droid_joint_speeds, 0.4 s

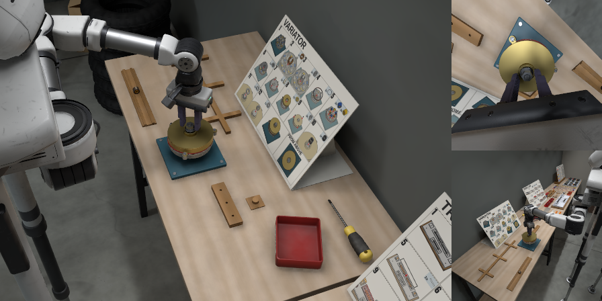R joints -96 103 91 125 80 82 -76, 571 213 960, 0 0 -100, -74 67 0, 32. Torso joints 669. Base. Camera 248 -831 1982, 26 64 -72, 93 -36 3

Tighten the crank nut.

[0.00, 0.17, 0.09, 0.00, -0.10, -0.17, -2.14, 0.71, -0.001, 0.000, 0.000, 0.000]
